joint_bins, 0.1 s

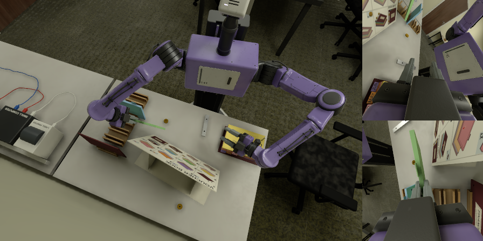R joints 142 -11 -45 96 77 -117 -93, 414 -362 207, -30 41 -86, 93 -9 -36, 9. L joints 120 49 43 106 31 -83 -42, 389 82 184, -49 -83 -25, -68 18 71, 42. Torso joints 630. Base. Camera 775 -68 1048, -43 -8 -90, -19 98 1

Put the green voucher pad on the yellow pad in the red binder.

136 127 142 137 129 132 140 2 128 128 128 128 128 128 128 115 128 128 128 128
